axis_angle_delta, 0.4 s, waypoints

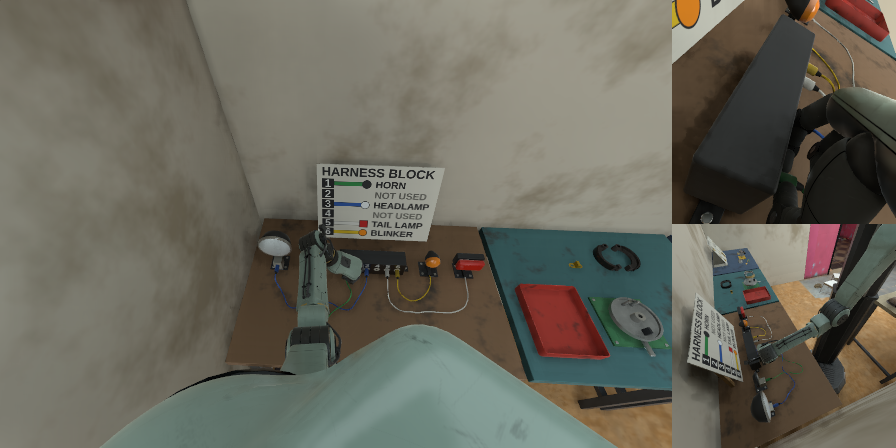R 357 -470 31, 11 -5 -99, -87 -48 -7, 0, tips 20 42 128, 31 67 131, 8 54 76, -13 52 68. Base. Head -51 52. Camera 75 -56 973, 39 -48 -79, -78 -63 0

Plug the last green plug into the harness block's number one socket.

position: 0.2 -0.1 0.1; rotation: 0.09 0.15 0.98 0.9; gripper: 0.2; thumb: 0.0 -0.2 0.0; index: -0.3 0.2 0.0; middle: 0.0 0.0 0.0; ring: 0.0 0.0 0.0
base: 0.0 0.0 0.0
